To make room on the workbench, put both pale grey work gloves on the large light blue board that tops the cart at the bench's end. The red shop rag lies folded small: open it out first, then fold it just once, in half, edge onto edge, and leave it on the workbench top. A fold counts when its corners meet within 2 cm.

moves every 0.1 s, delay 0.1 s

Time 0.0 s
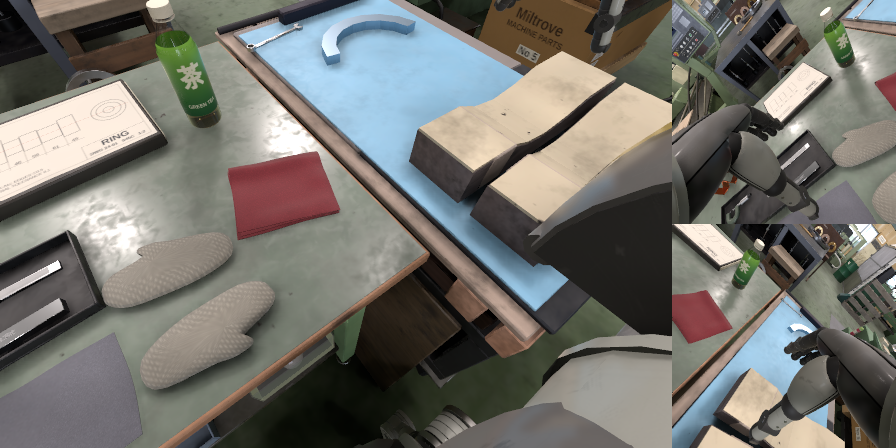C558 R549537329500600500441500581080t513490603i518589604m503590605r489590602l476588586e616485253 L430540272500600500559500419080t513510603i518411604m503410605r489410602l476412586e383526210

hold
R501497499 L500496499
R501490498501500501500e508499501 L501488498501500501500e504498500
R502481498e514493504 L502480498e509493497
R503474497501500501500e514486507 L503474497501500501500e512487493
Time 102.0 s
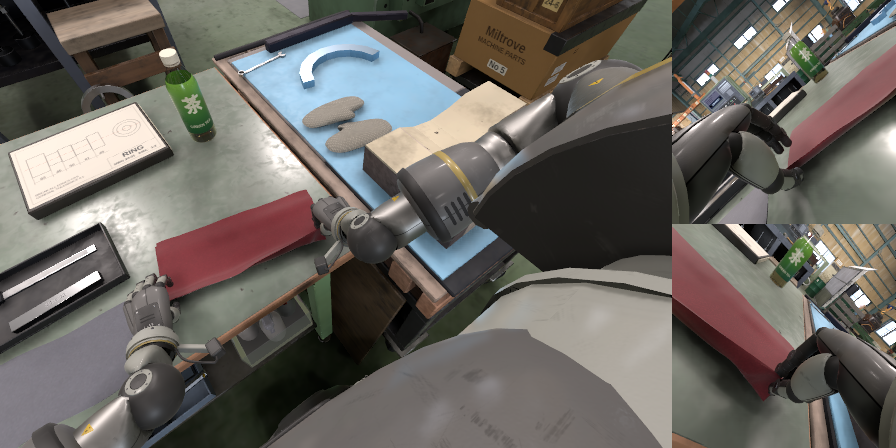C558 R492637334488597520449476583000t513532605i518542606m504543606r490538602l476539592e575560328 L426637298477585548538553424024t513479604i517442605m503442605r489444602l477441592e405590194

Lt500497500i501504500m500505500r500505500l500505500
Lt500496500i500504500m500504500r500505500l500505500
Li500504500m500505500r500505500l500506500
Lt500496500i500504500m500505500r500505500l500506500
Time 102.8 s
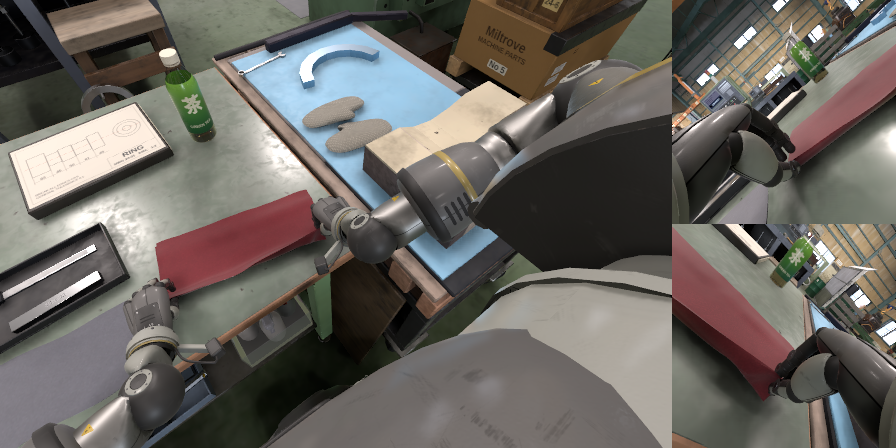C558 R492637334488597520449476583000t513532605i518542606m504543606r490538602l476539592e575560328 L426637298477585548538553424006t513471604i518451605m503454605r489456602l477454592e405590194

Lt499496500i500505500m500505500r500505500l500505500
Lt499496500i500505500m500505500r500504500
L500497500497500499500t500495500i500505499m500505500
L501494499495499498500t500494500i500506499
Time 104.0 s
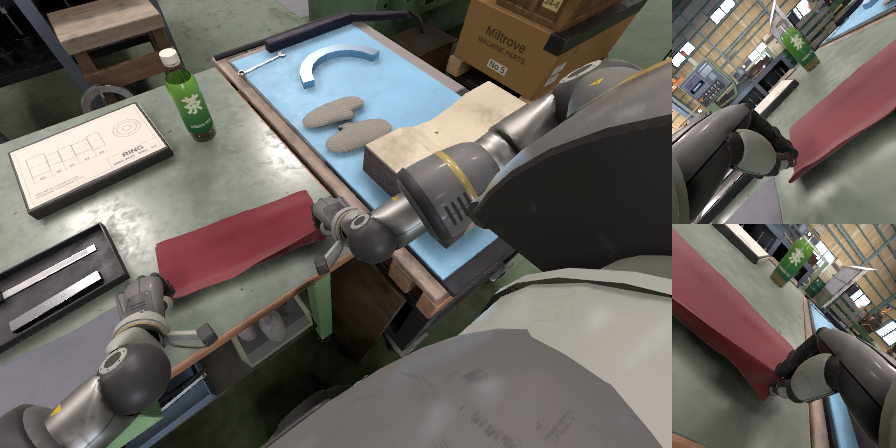C558 R492637334488597520449476583000t513532605i518542606m504543606r490538602l476539592e575560328 L427632297483593534542538418000t513462604i519458605m505461606r489462602l477460592e401587197

Lt501491497i498506498
Lt501490496m499500498
Lt500495498i499505498m499500500
Lt500500499i500502499m499499500
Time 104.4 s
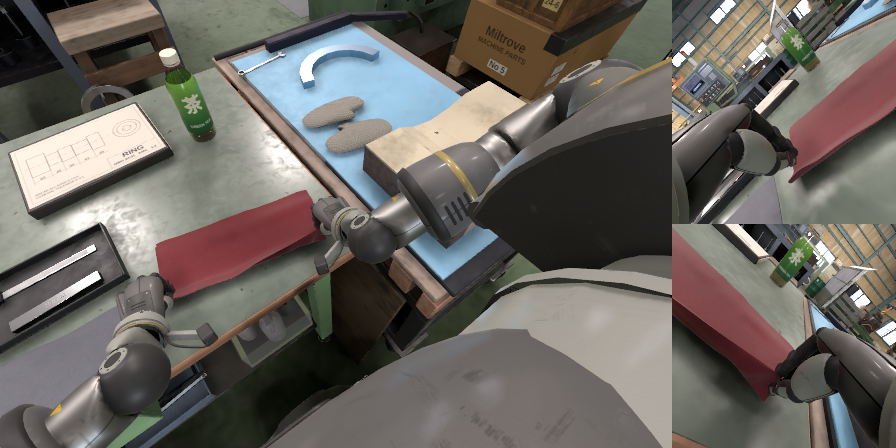C558 R492637334488597520449476583000t513532605i518542606m504543606r490538602l476539592e575560328 L427632297483593534542538418000t512462604i518457606m504459605r489458602l477457592e401587197

hold
hold
Lt501496498i500501499m500501500
Lt501495498m501501500
hold
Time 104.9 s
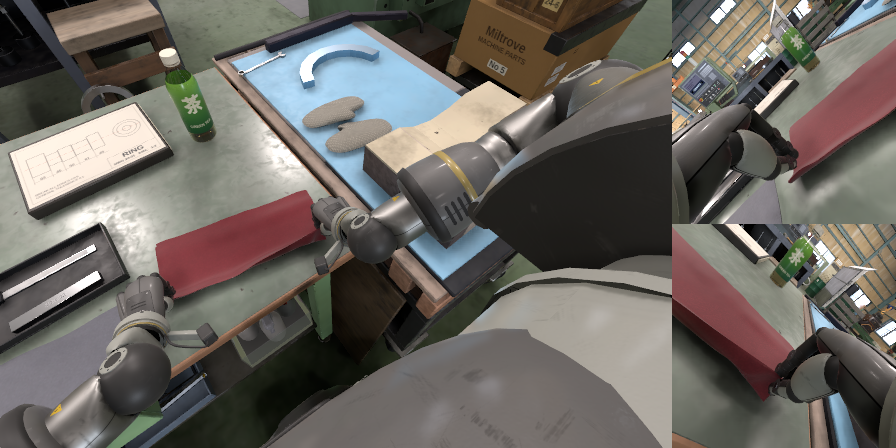C558 R492637334488597520449476583000t513532605i518542606m504543606r490538602l476539592e575560328 L427632297483593534542538418000t512465604i518459605m503459605r489458602l477456592e401587197

Lt501499500i500496501m500497501r500496500l500496500
Lt500509501i501488502m500491501r500490500l499492500
Lt500516500i501481501m500487500r500487500l500485500
Lt500515500m500485500r500486500l500488500
Lt500510500i500486500
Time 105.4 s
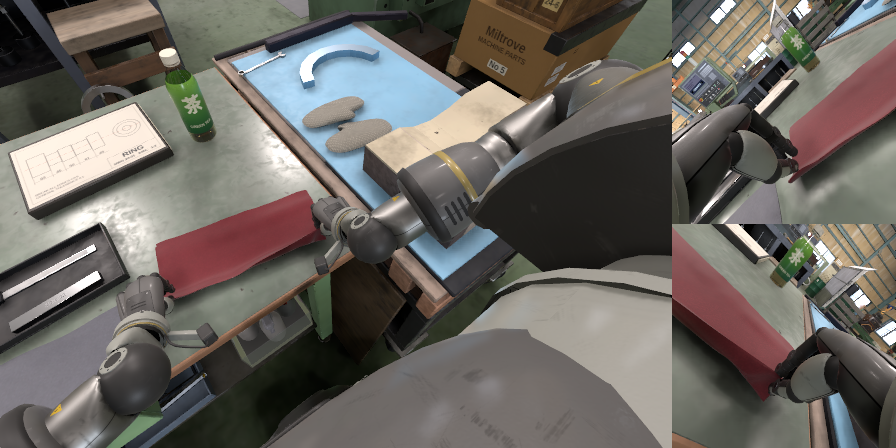C558 R492637334488597520449476583000t513532605i518542606m504543606r490538602l476539592e575560328 L427632297483593534542538418014t512475604i519448607m503449605r489447602l476446592e401587197

Lt501504500i499495499m500494500l501495499
hold
hold
Ll500499500
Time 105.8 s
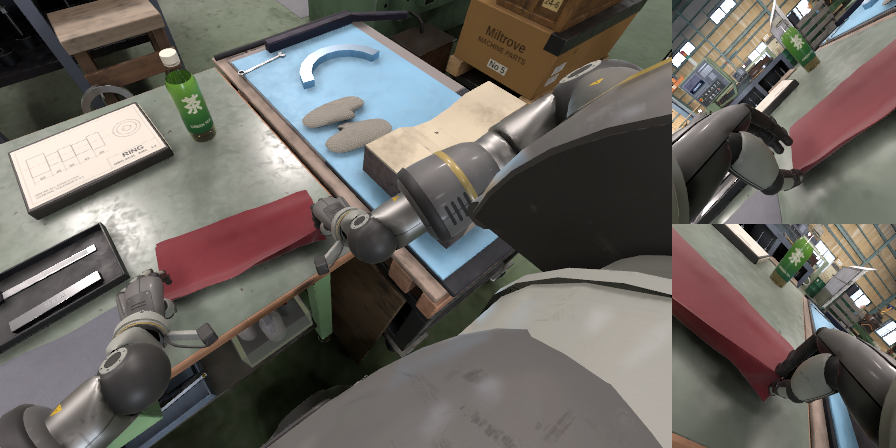C558 R492637334488597520449476583000t513532605i518542606m504543606r490538602l476539592e575560328 L427632297483593534542538418028t512481604i518440606m503441605r489440602l477439591e401587197

Lt500499500
L499503501497500498500
L498507501493501497500
L498510502491501496500
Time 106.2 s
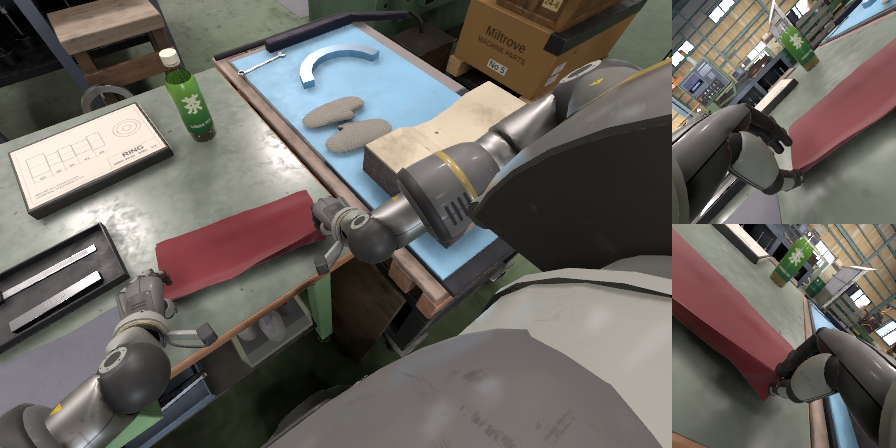C558 R492637334488597520449476583000t513532605i518542606m504543606r490538602l476539592e575560328 L427633297484594531543534416028t512481604i518440606m503441605r489440602l477438591e400586198

L498512502490501495500
L497511504493501496500
L497509506497501498500
L498505504
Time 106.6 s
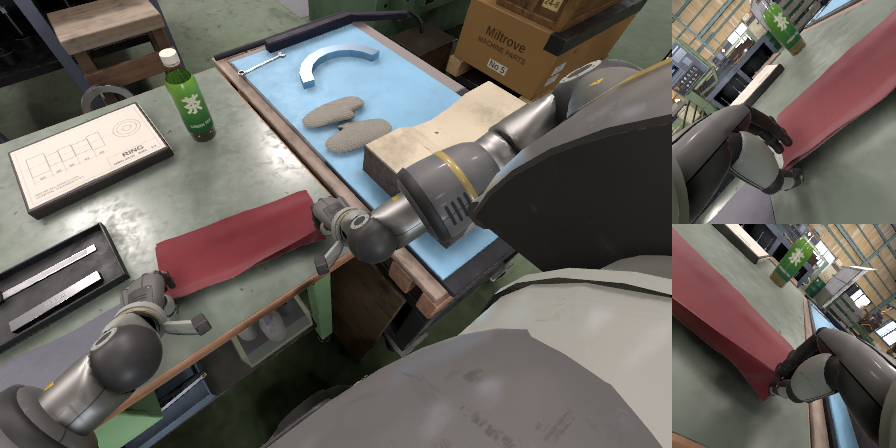C558 R492637334488597520449476583000t513532605i518542606m504543606r490538602l476539592e575560328 L426638298490598520543522412027t512481604i518440606m503441605r489440602l477438591e400586202

hold
hold
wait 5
Lt500497500i500505499m500503500r500504500l500503500
Lt500495500i500507499m500505500r500506500l500505500
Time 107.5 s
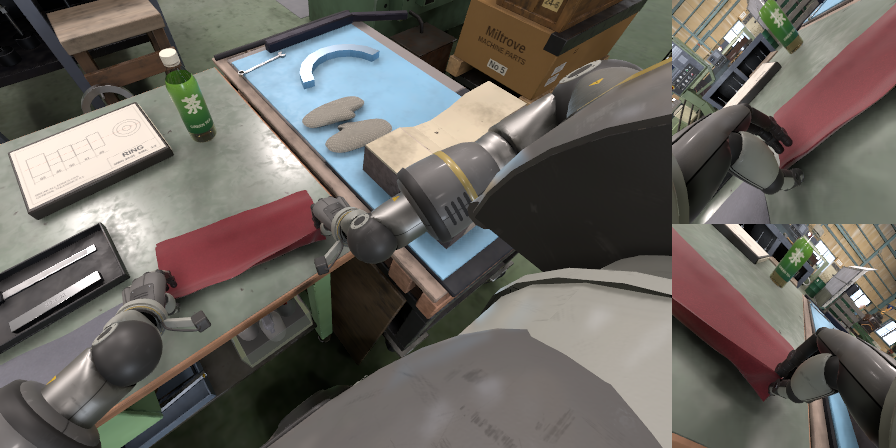C558 R492637334488597520449476583000t513532605i518542606m504543606r490538602l476539592e575560328 L425639299490598520543522412026t512480604i518441606m503441605r489441602l477439591e400586202

Li500506500m500505500
Lt500496500i500504500m500505500r500506500l500505500
Lt500496500i500504500m500505500r500506500l500505500
Li500505500m500505500r500506500
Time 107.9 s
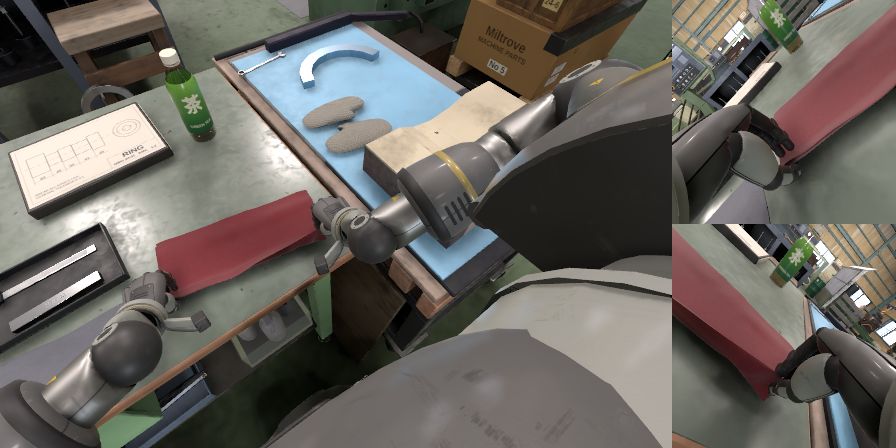C558 R492637334488597520449476583000t513532605i518542606m504543606r490538602l476539592e575560328 L425639299490598520543522412014t513475604i518448605m503448605r489449603l477445592e400586202

Lt500496500i500505500m500505500r500506500l500504500
Lt500496500i500505500m500505500r500506500l500504500
Lt500496500i500505500m500505500r500506500l500504500
Lt500496500i500505500m500505500r500506499l500504500
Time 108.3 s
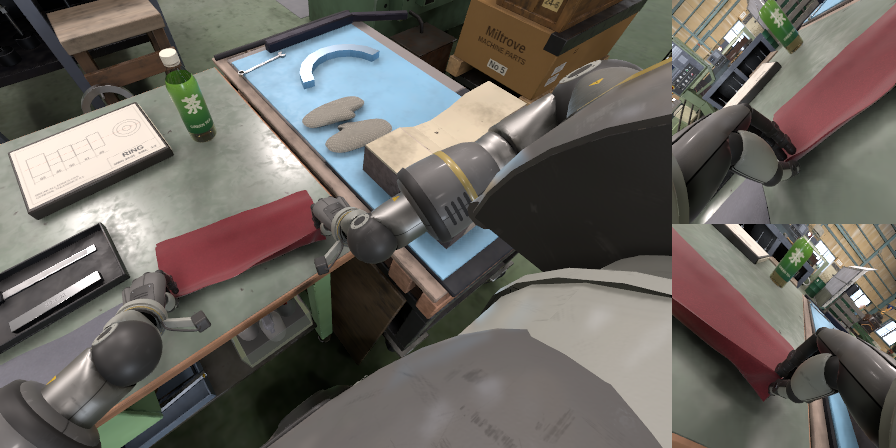C558 R492637334488597520449476583000t513532605i518542606m504543606r490538602l476539592e575560328 L425639299490598520543522412004t513470604i518454606m503454605r489456603l477450592e400586202

Lt500496500i500506500m500505500r500506499l500504500
Lt500495500i500506499m500505500l500504500
Lt500494500i499506498m500506500l500504500
Lt500493499l500504500
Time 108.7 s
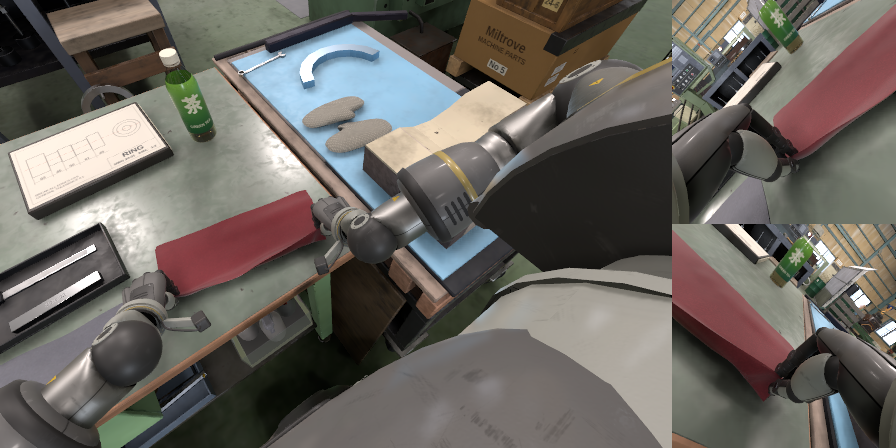C558 R492637334488597520449476583000t513532605i518542606m504543606r490538602l476539592e575560328 L425639299490598520543522412000t513469606i518458606m503458606r489461602l477455592e400586202

Lt501491497i499506498m500503498l500505500
Lt501483494i499510496m501505497
Lt502477491i498514494m501507496
hold
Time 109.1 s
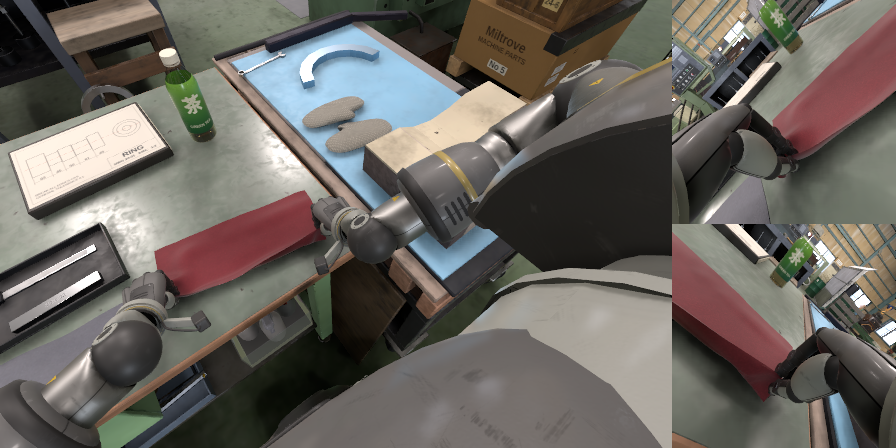C558 R492637334488597520449476583000t513532606i518542606m504543606r490538602l476539592e575560328 L425639299490598520543522412000t513469605i519458605m503459606r489462602l477460592e400586202

L501497499499499500500
L502491499
L502486499500499500500e496495502
L502485499e495494502
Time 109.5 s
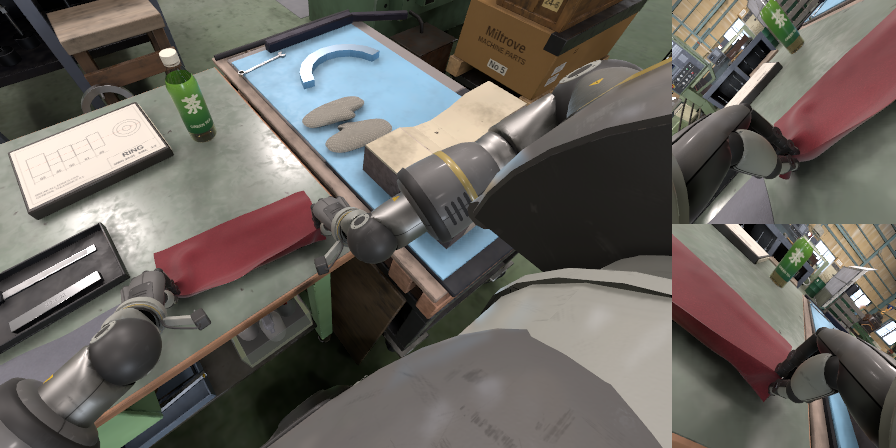C558 R492637334488597520449476583000t513532606i518542605m504543606r490538602l476539592e575560328 L426636298490598519544521413000t513468605i520459605m503459606r489462602l477460592e399585202

L502489499t502478491
hold
hold
hold
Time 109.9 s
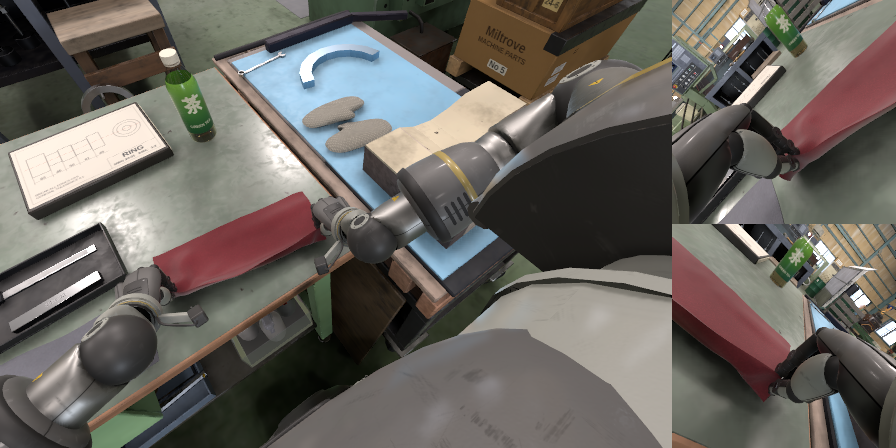C558 R492637334488597520449476583000t513532606i518542605m504543606r490538602l476539592e575560328 L426633298490598519544521413000t513468605i520459605m503459606r489462602l477460592e398584203

R499489501499499499500 L502490499499497499500
R498477504497498498500e505482505 L504479497497495498500
R497464507494497496500 L506467495495494497500
R497455508492496495500 L507460493493492496500
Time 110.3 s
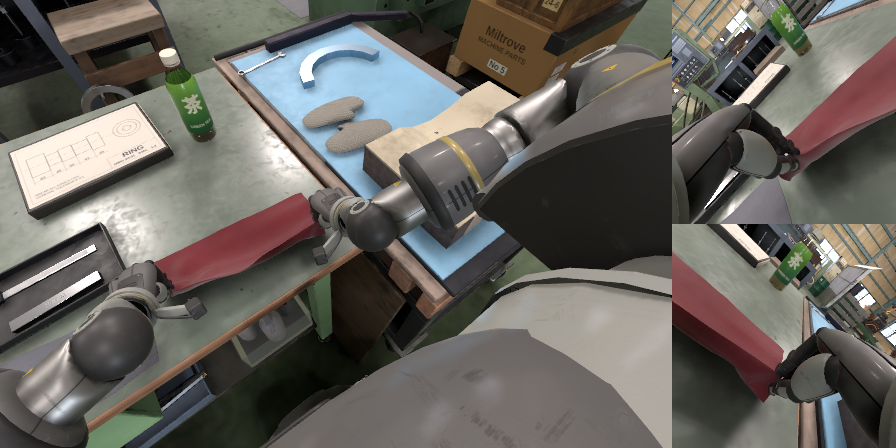C558 R491628335490598515446482582000t513532605i518542606m504543606r490538602l476539592e577554330 L428624297492599514550516415000t513468605i520459605m503459606r489462602l477460592e397583205

R498450507491496494500 L508455492491492495500e494490519
R499450504490497493500 L508454490490494493500e493487522
R502452497488498492500 L508457490489496492500e494488522
R506458492487498491500 L508463490488498492500e496489521
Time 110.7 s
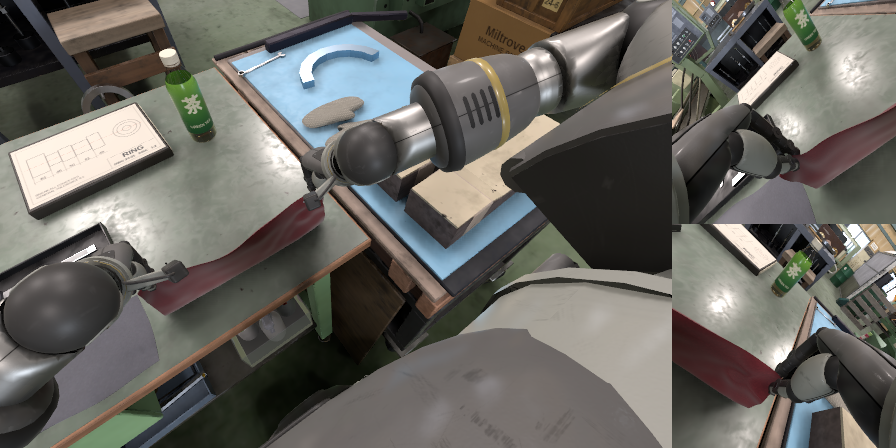C558 R491606336500600500442500581000t513532605i518543606m504543607r490538602l476539592e581541330 L432605292501600500559499419000t513468605i520459605m503459606r489462602l477460592e395578213

R507468492490499493500 L507471492490500494500e497491517
R504479493493500495500 L505481494494500496500
R502490497496500497500 L502491497497500498500
hold
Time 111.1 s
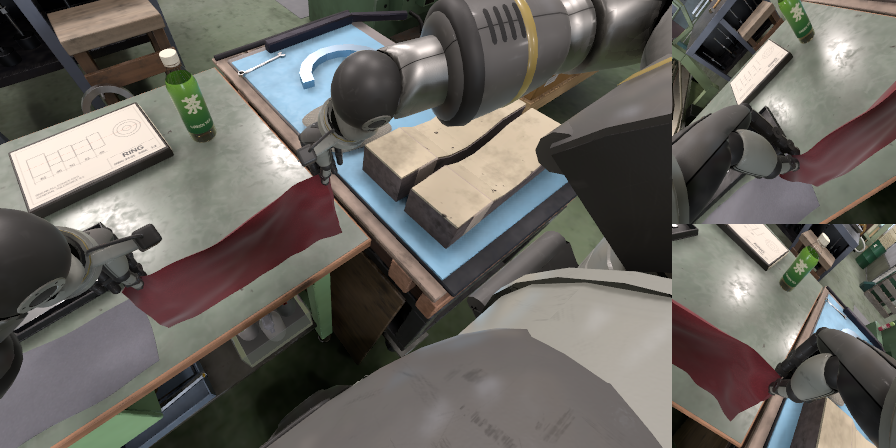C558 R494596333508599489441514580000t513532605i518543606m504543607r490538602l477539592e582536330 L434596289508599490559487420000t513468605i521459605m503459606r489462602l477460592e394576218

hold
hold
hold
hold
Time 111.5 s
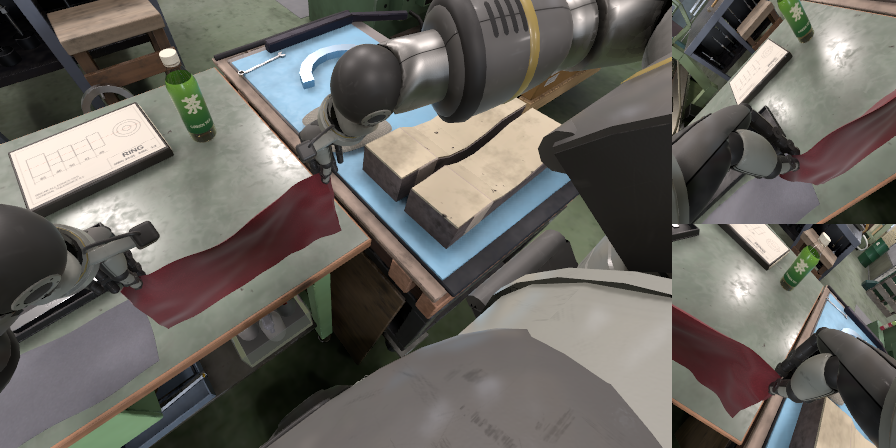C558 R494596333508599489441514580000t513532605i518543606m504543607r490538602l477539592e582536330 L434596289508599489558487420000t513468605i521459605m503459606r489462602l477460592e394575218

hold
R498510502501500500500 L498510502
R496521505502500501500 L495520506501500501500
R491525513 L490525513
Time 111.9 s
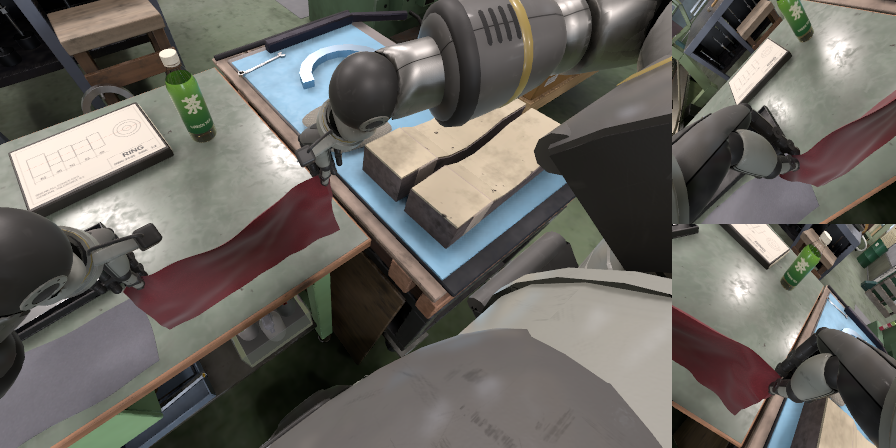C558 R493601334508599490441512580000t513532605i518543606m504543607r490538602l477539592e581538331 L433600290507599490559488420000t513468605i521459605m503459606r489462602l477460592e395577217

R485524521 L485524520
R480521527498500499500e476505511 L480520527499500499500
R477517531497500498500e472502512 L477517531498500498500
R476515533497500498500e471504511 L477516533497500498500
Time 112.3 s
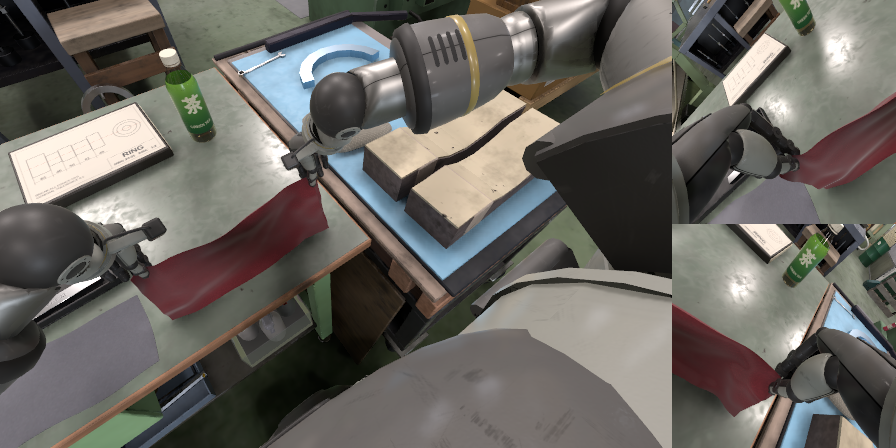C558 R485610346509599488441515580000t513532605i518543606m504543607r490538602l477539592e571540335 L425609301508599488558486420000t513468605i521459605m503459606r489462602l477460592e396578219

R478518531496500498500e470506510 L477518531497500497500
R479521530496500497500 L478521530496500496500
R479523529496500496500 L479523529495500496500
R480526527495501496500 L480525528495500497500
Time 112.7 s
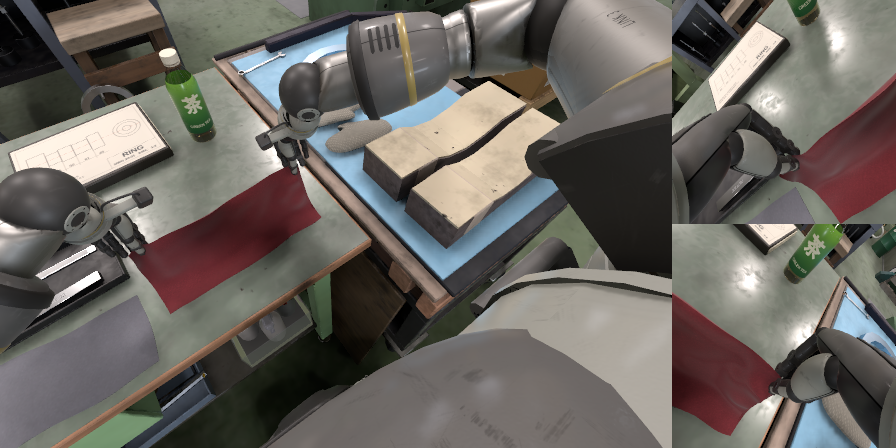C558 R475619359514597482442523578000t513532605i518543606m504543607r490538602l477539592e557544339 L416618314514597481557477421000t513468605i521459605m503459606r489462602l477460592e399577228

R480527527495500496500 L480526527495500497500
R481525526495500496500 L481526526495500496500
R482523525495500497500 L481523525495499496500e513493528
R483520524495500497500 L483520522495499497500
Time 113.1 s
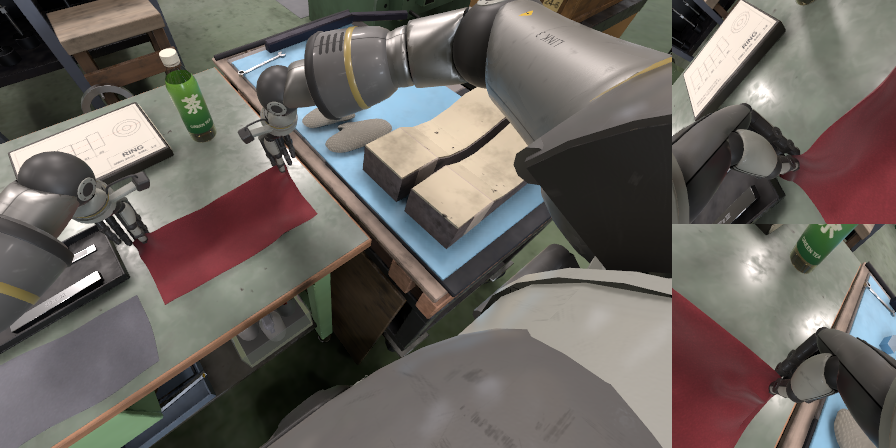C558 R467630370520594473444533576000t513533605i518543606m504543607r490538602l477539592e541550339 L407629326520594473556467424000t513468605i521459605m503459606r489462602l477460592e404576240

R485517522496500497500 L485517521496500497500
R488514518497500497500 L487514517497500497500
R491511514497501497500 L489510513497500498500
R495505507 L494505507
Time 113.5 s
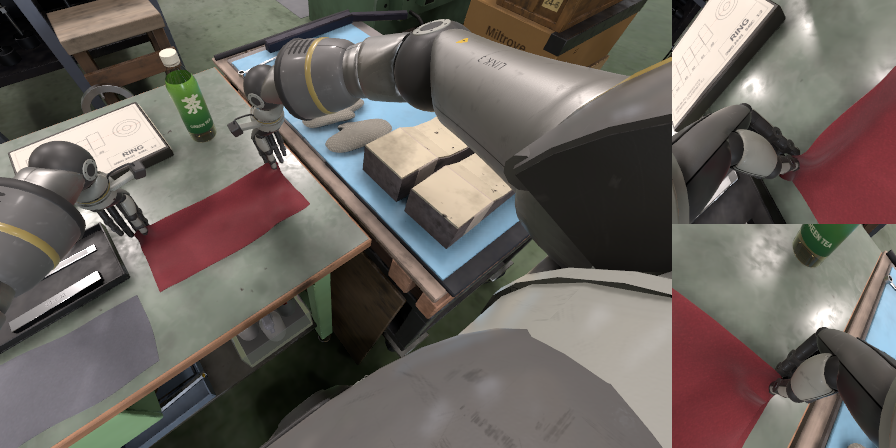C558 R461637377524591467446541574000t513533605i518543606m504543607r490538602l477539592e525556336 L401636333524592468554460426000t513468605i521459605m503459606r489462602l477460592e411572252

R499501502500500500500 L499502502
hold
hold
hold
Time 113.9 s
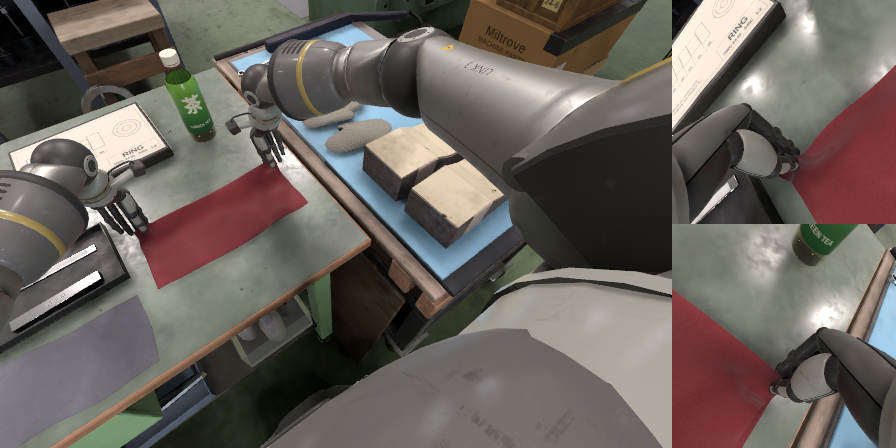C558 R461637378524591467446541574000t513533605i518543606m504543607r490538602l477539592e524556336 L401636334524592468554460426000t513468605i521459605m503459606r489462602l477460592e412572253

Rt502521491i498486494
R500500500t501514494i499492497m500497497r499505500l499505501 Lt501485494i497507497m500501498r500495501l499496501
Rt500498498i500507500m500509499r499512501l498513501 Lt500501498i498494500m500489499r499485502l498486502
Rt500486499i500512499m500516499r499519500l500521500 Lt500513499i498483500m500482499r499478502l499481501
Rt500484500i499518500m500514499r499519501 Lt500517499i499481500r500485500l501481499
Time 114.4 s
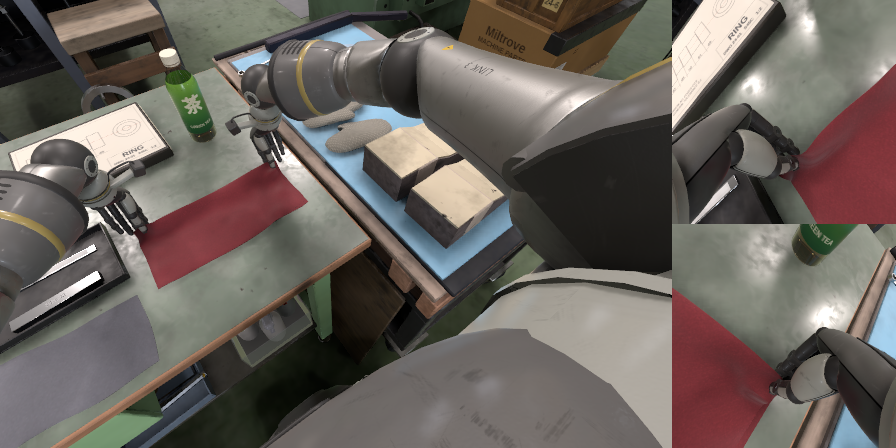C558 R461637378524591467446540574002t513532604i518546606m503548606r489546603l475547593e524556336 L401636334524592468554460426000t512468604i519456606m503454605r489453603l475452593e412572253

Ri500515499m500512499r501512499l501510499 Lt500515500i499484499m500487500r502493498
Ri500508500m500506500r501507499l501506499 Lt500507500i499493500m500494500r501495499
Rt500498500m500503500 Li499498500
hold
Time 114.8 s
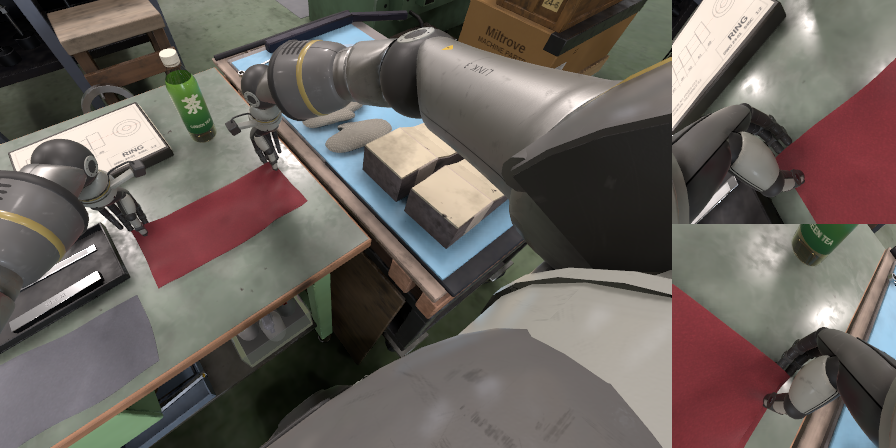C558 R461637378524591467446541574032t513517605i518562605m503562605r489561602l476562592e524556336 L401636334524592468554460426032t513483604i518438605m503439605r490440602l477437592e412572253

hold
L499499501
R500497501 L497490502502500501500
R499493502501500501500 L494480503504501503500
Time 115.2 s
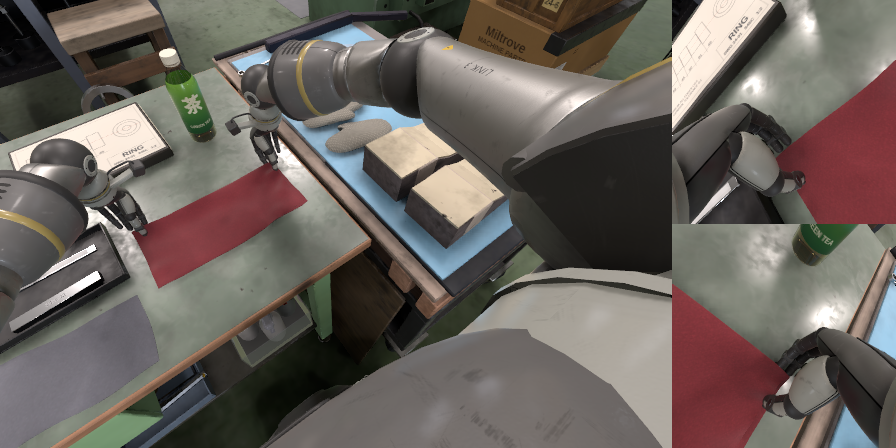C558 R461637378524591467446541574032t513517605i518562605m503562605r489562602l477564591e524556336 L401634334523592469554461426033t513484604i518438605m503438605r489438603l477437592e411572253

R499489503502500501500 L491476500507505504500
R500487504503500502500 L491478497510510505500
R501485504503500502500e511488506 L491483494510513505500
R503482503504500503500e514486506 L492486493510514504500
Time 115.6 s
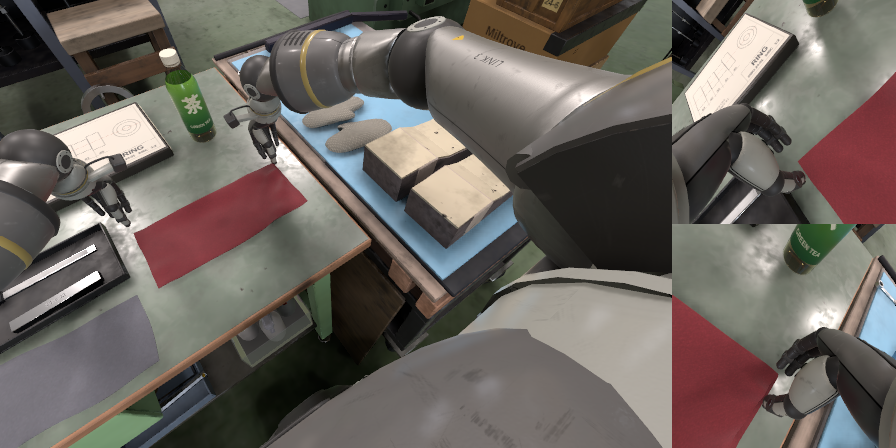C558 R461631380521593471445536575032t513517605i518562605m503562605r489562602l477564591e528552338 L396625334513597479546475415033t513484604i518438605m503438605r489438603l477437592e404572244

R506482502505500504500e522487506 L493489492510515503500
R510482499506500505500e527488505 L493490491510515503500
R513484497507500505500 L492494491510515503500
R514484496507500505500 L491494492511515502500
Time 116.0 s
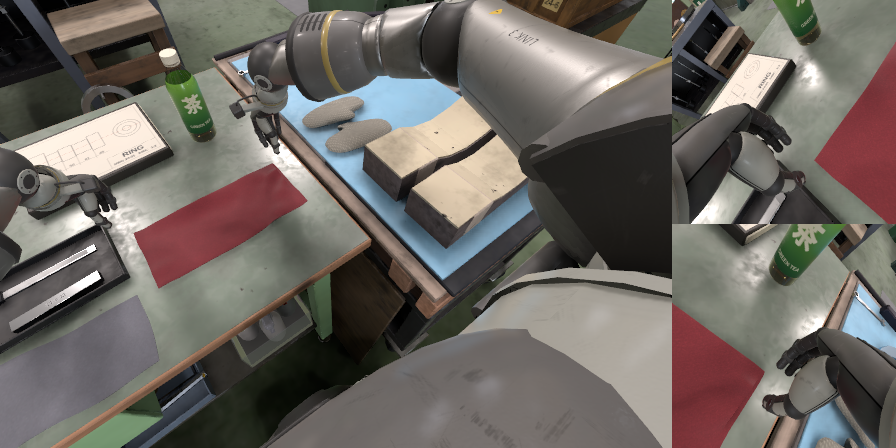C558 R464623380515597480443525578032t513517605i518562605m503562605r489562602l477564591e539547340 L393621331504600492526491404033t513484604i518438605m503438605r489438603l477437592e397572233

R515486494506500504500 L492496491510515501500
R514486494506500505500 L492497491510515500500
R515488492506500505500 L491498492510515500500e490497480
R517489491507500505500 L491499491510515500500e492497483
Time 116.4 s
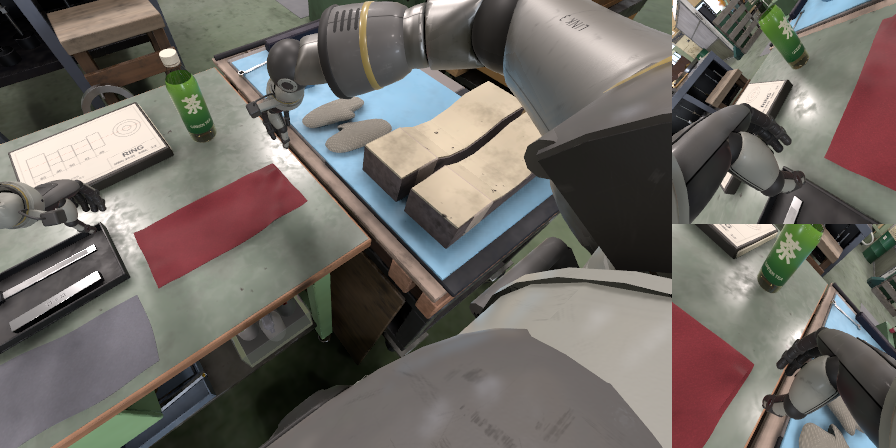C558 R471617377508599489442513580032t513517605i518562605m503562605r489562602l477564591e552544340 L389619327503600507503507400033t513484604i518438605m503438605r489438603l477437592e393572223

R517490491507500505500 L490499491510516499500
R517491489506500505500 L491501491510516498500
R518493488506500505500 L491502492510516498500
R518494488506500504500 L490503492509516498500
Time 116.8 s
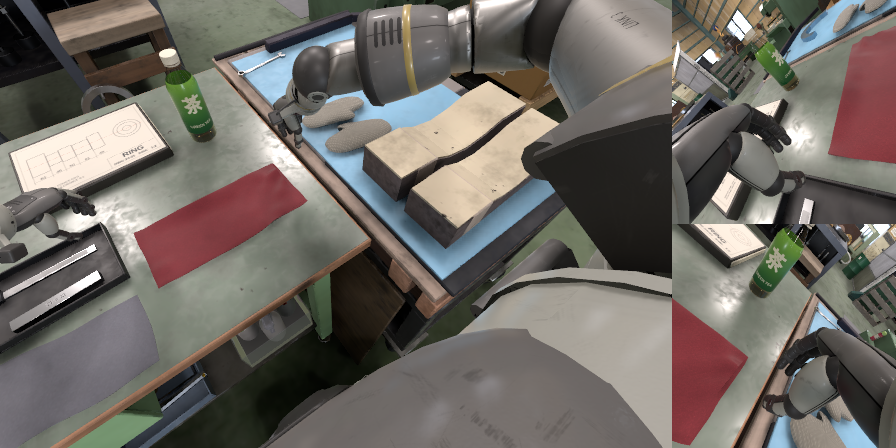C558 R478613373500600500441500581032t513517605i518562605m503562605r489562602l477564591e565543337 L385620324508598521480522405033t513484604i518438605m503438605r489438603l477437592e392573218

R517495489506500504500 L490502492509516498500
R514495490506500504500 L491503492509516498500
R512497491504500503500 L492503492509515498500
R510498493503500503500 L492502493509514498500
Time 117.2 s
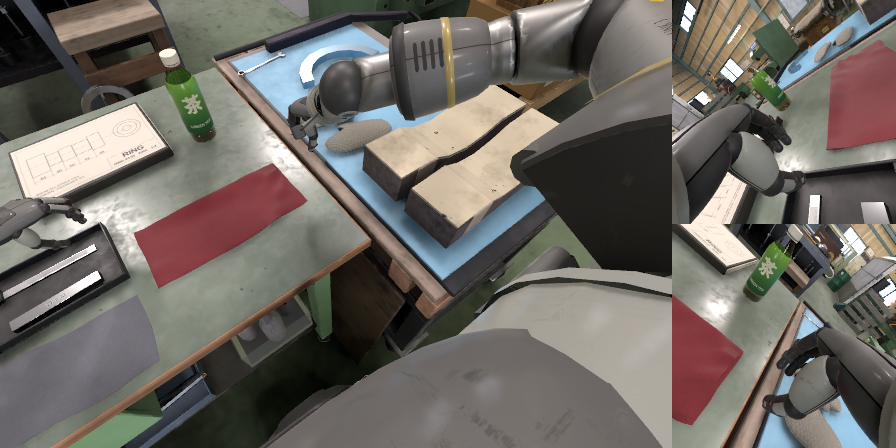C558 R485611369494599508441490580032t513517605i518562605m503562605r489562602l477564591e575543333 L381620321517594531459535416033t513484604i518438605m503438605r489438603l477437592e395576220

R508498495503500502500 L493502494507512499500
R506499496502500501500 L495501496505508499500
L498501498502504499500
hold
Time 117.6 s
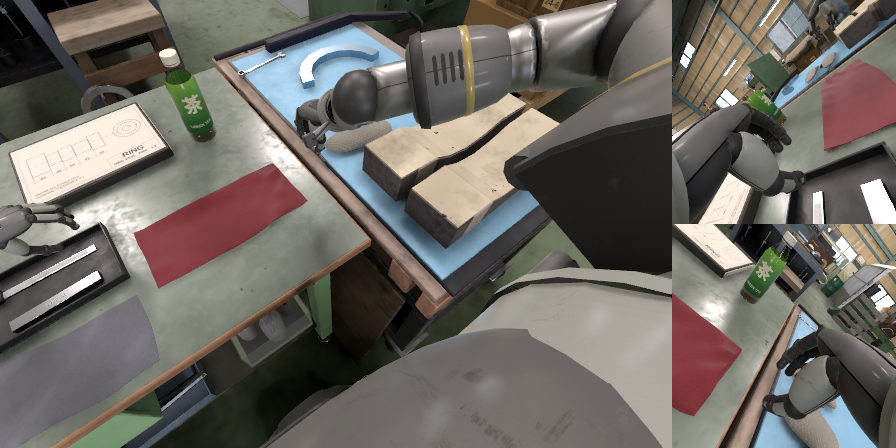C558 R487611367492599511442486580032t513517605i518562605m503562605r489562602l477564591e578543332 L379621319524590536450543425033t513484604i518438605m503438605r489438603l477437592e396576224

hold
hold
R500499500
hold
hold
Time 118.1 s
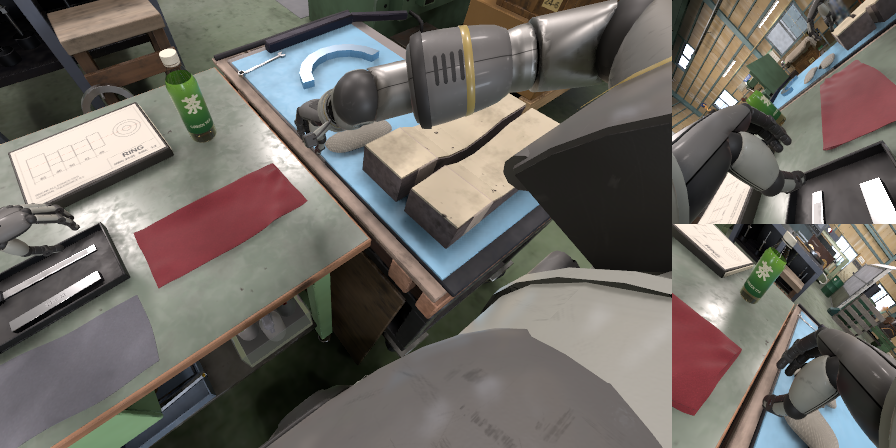C558 R487610367492599511442486580032t513517605i518562605m503562605r489562602l477564591e578543332 L379621319524591535450542425033t513484604i518438605m503438605r489438603l477437592e396576224

hold
hold
hold
hold
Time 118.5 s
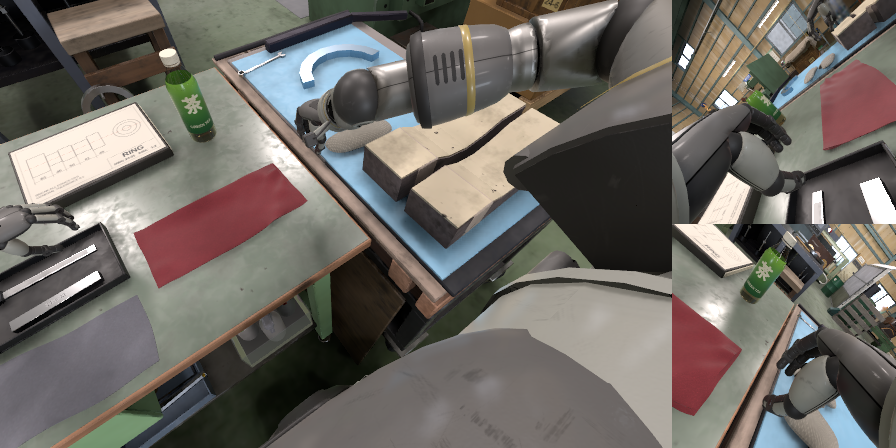C558 R487610367492599511442486580032t513517605i518562605m503562605r489562602l477564591e578543332 L379621319523591535450542425033t513484604i518438605m503438605r489438603l477437592e396576224

hold
hold
hold
hold
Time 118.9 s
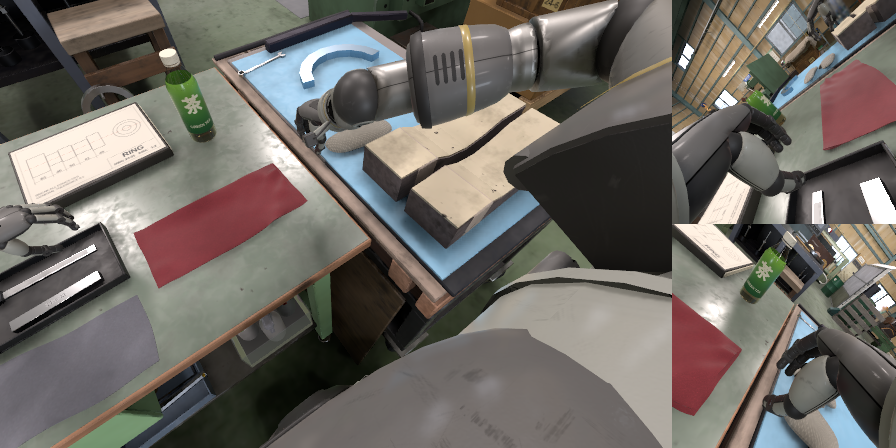C558 R487610367492599511442486580032t513517605i518562605m503562605r489562602l477564591e578543332 L379621319523591535450542425033t513484604i518438605m503438605r489438603l477437592e396576224

done
